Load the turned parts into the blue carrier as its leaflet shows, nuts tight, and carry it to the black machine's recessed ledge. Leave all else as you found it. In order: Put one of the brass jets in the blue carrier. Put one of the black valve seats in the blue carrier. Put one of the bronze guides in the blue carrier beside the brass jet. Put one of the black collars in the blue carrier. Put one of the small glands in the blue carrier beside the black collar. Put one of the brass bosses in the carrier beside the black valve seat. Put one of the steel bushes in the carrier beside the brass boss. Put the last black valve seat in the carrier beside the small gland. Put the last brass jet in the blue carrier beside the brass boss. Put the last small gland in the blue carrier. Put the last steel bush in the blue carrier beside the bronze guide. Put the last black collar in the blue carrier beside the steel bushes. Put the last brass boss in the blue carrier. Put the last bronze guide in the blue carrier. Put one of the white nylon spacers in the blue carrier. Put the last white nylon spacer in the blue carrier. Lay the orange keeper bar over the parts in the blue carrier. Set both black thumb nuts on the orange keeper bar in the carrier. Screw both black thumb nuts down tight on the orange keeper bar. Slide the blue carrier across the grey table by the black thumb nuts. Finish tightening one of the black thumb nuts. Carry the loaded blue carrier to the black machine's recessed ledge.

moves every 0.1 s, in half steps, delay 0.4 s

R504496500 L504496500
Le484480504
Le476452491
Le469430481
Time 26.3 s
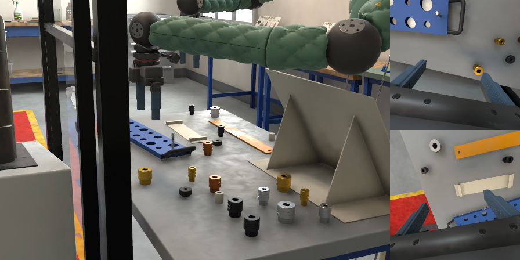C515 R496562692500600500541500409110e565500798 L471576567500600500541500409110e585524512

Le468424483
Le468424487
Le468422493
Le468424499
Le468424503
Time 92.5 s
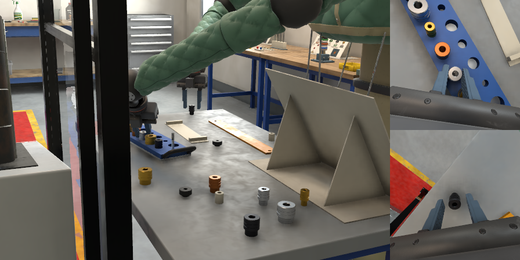C515 R499608723500600500597500478043e540511835 L462606620508582557599500486025e560502540

hold
hold
R502496498
hold
hold
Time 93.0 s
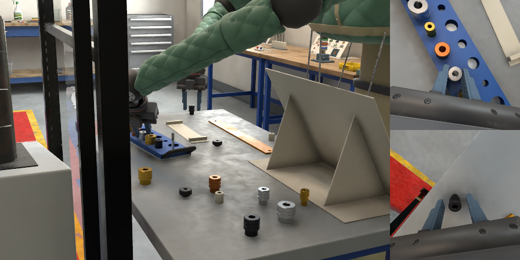C515 R499610723500600500597500478043e540512835 L462606620508582557599500486025e560502540

R502492500 L502492500
R502476500 L502474500
R502454500 L504450496500500500504e492474496
R502424498 L514420486500504502500e495454480
R498402492 L527404473500510502500
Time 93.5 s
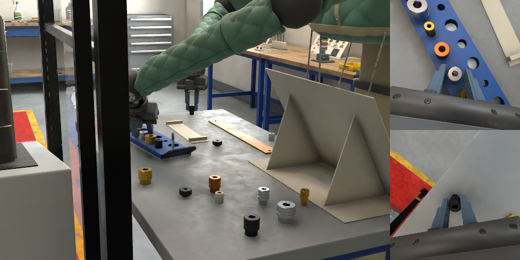C515 R499610723501600500597499478022e540512835 L462606620509582557599500486036e560502540

R485398476 L551418449500514500500
R473412453 L570446428500518498500
R454442431e452548443 L582478414500522498500
R442468416 L583492408500522500500
R435488408 L585500408500522500500e553496453
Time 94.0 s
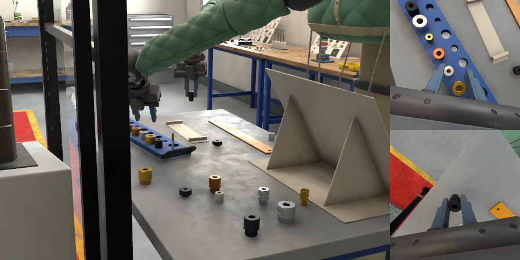C515 R498593722500600500597500478022e539505837 L466590616510582556598501481040e562492533

R437494408 L587498408502522498500e555492454
R440496412 L586496412502522498500e549492461
R442496412 L588498412500522500500
R439496408 L589498407500522500500
R439496410 L588498410500522498500
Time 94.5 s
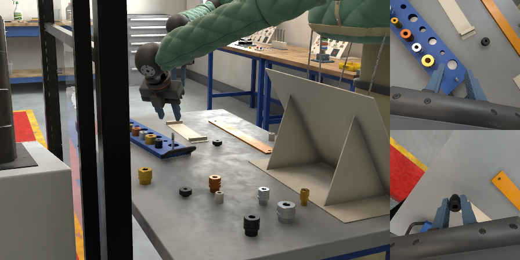C515 R485583703501600500597499478022e528516824 L486586595520582553593500464040e577486517

R437498410 L586498410500522498500e553490469
R437498410 L585498408500522500500e549484471
R437506410 L585498408500522500500
R442518416 L584498410500522500500
R456546435 L584498412498522498500
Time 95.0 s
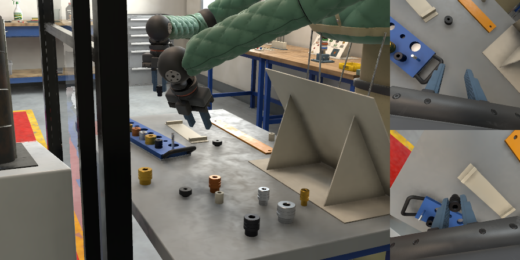C515 R469583680501600500597499478022e517529800 L508586572530582549585500447040e595483505

R471566455 L584496414498520498500
R485568478 L584496414500520500500e549488481
R494556492 L586496412500522500500e548488483
R500540504 L584496412498522500500e548488485
R502526506 L580496414498522498500e548490487
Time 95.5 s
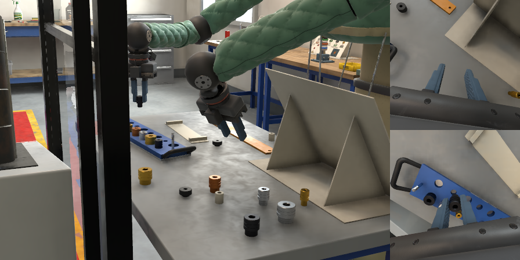C515 R455590659501600501597499478022e508536776 L529586549539582542573500432040e613478496

R502514504 L582498410500522498500e546494489
L580506414500520498500e544496491
L570526424500518500500e530504495
L558544438498516500500
L535546467
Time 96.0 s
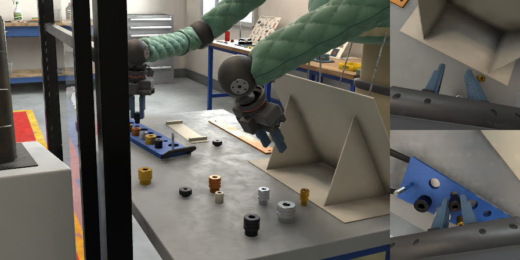C515 R453602657500600500597500478022e509540771 L551586526546582534559500419040e631474490

L514536488
L502520500
L502506504500502500500
hold
hold
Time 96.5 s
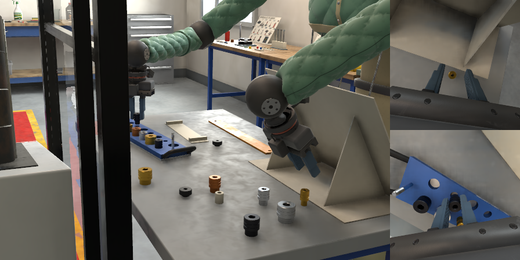C515 R453602657500600500597500478022e509541771 L565595510550582528549500413040e641474488

hold
L500496502
L498496504
R498498506 L496496506
hold
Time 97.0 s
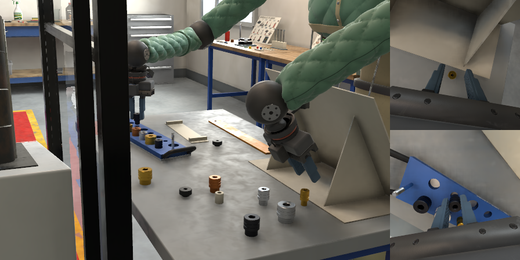C515 R453602657500600500597500478022e509541771 L565597510550582528548500412040e640476488

hold
hold
R502498502
R502500502
R502504502
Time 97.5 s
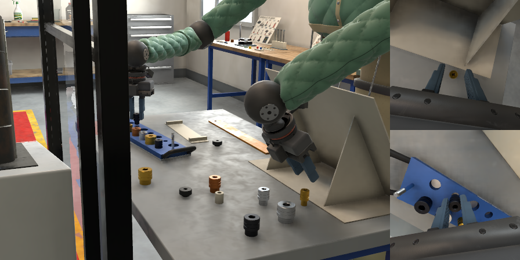C515 R453603657500600500597500478022e509540771 L564597511550582528548500413040e639476489

R500508502
R500512502
R500514502
R502514502
R502512502
R502506504
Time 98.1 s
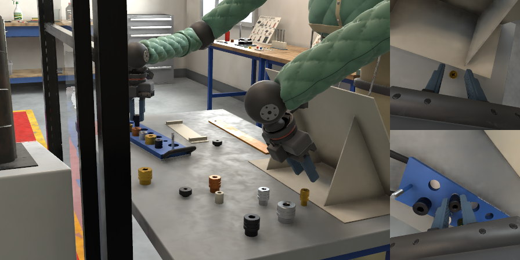C515 R453604657500600500597500478022e510541771 L564597511550582528548500413040e639476489

R500502504
hold
hold
L500510502
L500524502
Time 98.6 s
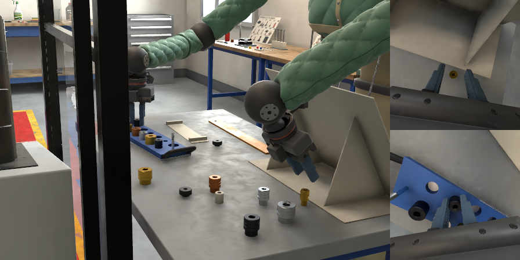C515 R453608657500600500597500478022e510542770 L564597511550582528548500413040e639476489

L502536502
L502540502
L502536502
L500524502
L502512502
L502504502
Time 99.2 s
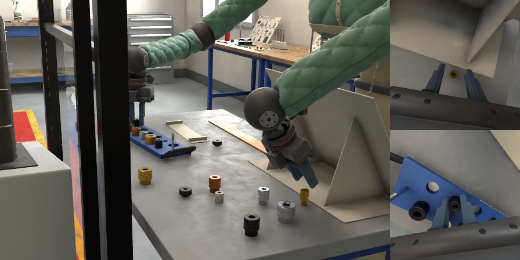C515 R453608657500600500597500478022e510542770 L564601511550582528548500412040e638478489

R502498502 L500500502
hold
hold
R502498502500500500511 L502496502500500500472
hold
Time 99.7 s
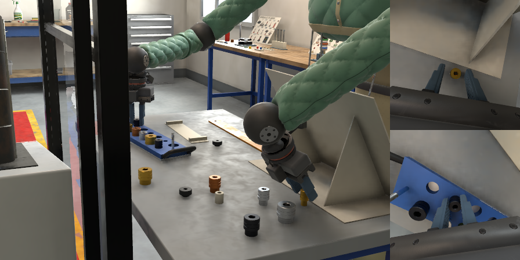C515 R453608657500600500597500478022e510542770 L564608510550582528548500413040e635482490

hold
hold
R500498502
hold
R500494502 L502492502498500500492e480500505
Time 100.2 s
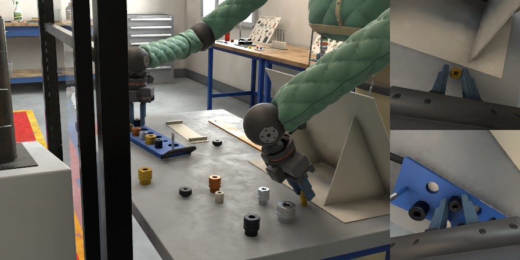C515 R453608657500600500597500478033e510542770 L564608511550582528548500412019e635482490

R500478504 L502474502e490488500
R502454504500500500507 L500450504
R514426502 L500422506500498500500
R530406495 L494398510
R560418490 L481396529500496500500e498466496
R586446488 L463412551500494498500e470478503
R604474483 L444442576502494498500e440494510
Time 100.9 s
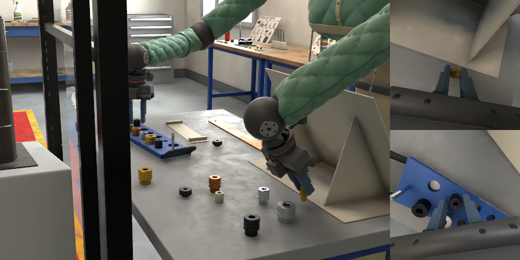C515 R453604657500600500597500478033e510541771 L564604511550582527548500412019e637479489

R608492481 L434474588502494498500e420510516
R610500481 L429492592500494500500e413516520
R614498481 L425494594500492500500e409518525
R612498481 L431496594500494502500e413520526
R614498481 L433496594500494502500e411522531
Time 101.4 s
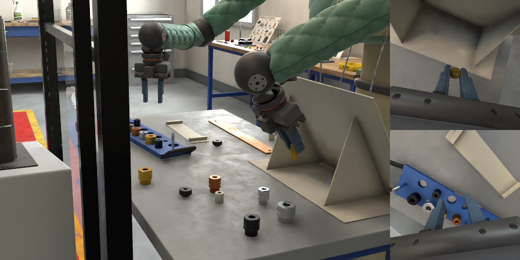C515 R469587655500600500597500478040e510539774 L557582520549582529552500414019e638471488

R614496481 L431496594500494502500e409522535
R612496481 L431496594500494500500e407522539
R614500481 L429496596500494500500e407524543
R610498481 L431498592500494500500e411524544
R614498481e521532467 L429498594500492500500e411522548
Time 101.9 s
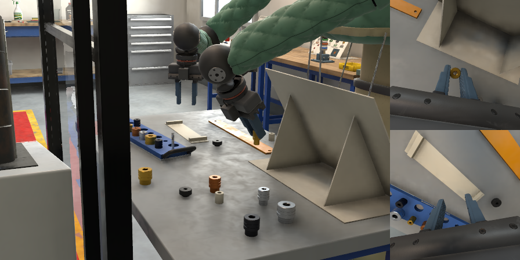C515 R498588649500600500597500478040e516547773 L538582543548582532556500417019e618474493

R610498481 L431496592500494502500e415522550
R614498481e507518464 L429494596500494502500e414522556
R612500483e495508462 L431496592500494502500e416524558
R610500481e483500456 L431498594500494500500e416524562
R608508481e487504452 L431498594500494500500e418526566
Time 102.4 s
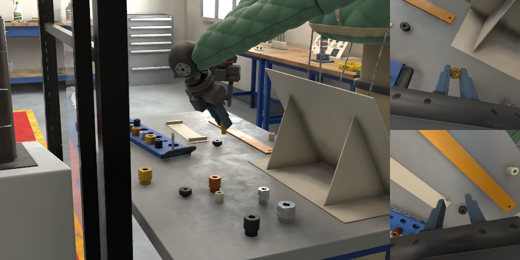C515 R526587644500600500597500477040e522555768 L520582566546582535561499421019e598478502

R596526483e505516462 L429498594500494500500e418526572
R576546488e523524477 L429498592500494502500e422524574
R546548495e524520493 L431502594500494502500e424528580
R518536499 L433514592500492502500e426536584
R502518502 L446542574e440544580
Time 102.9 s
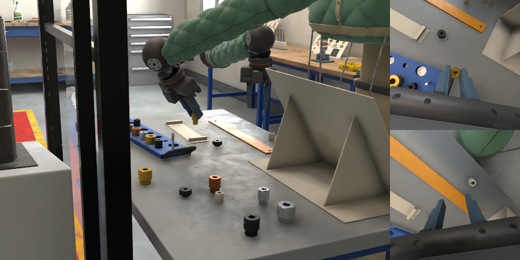C515 R554588639500600500597500478040e523558758 L501582590544582537565500424019e578482516

L460566555500496500500
L479572531
R502498500 L492558510500498502500
R504498500 L502542500
L504526498
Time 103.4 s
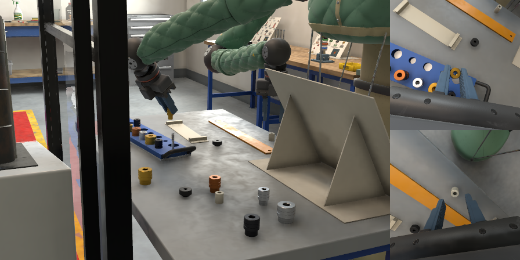C515 R564598637500600500597500478040e527563755 L483586612542582539569500427019e561488533

L504512500
hold
L502498500
hold
hold
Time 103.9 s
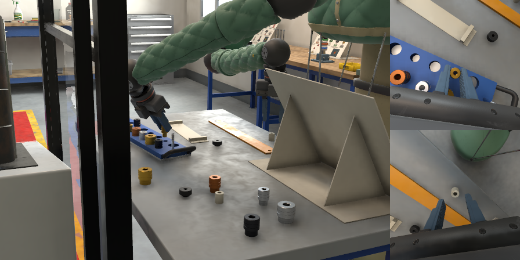C515 R564598637500600500597500478040e527563755 L480600616541582540569500428019e558497541

L502496498
L504496496
R504498498 L504496496
hold
hold
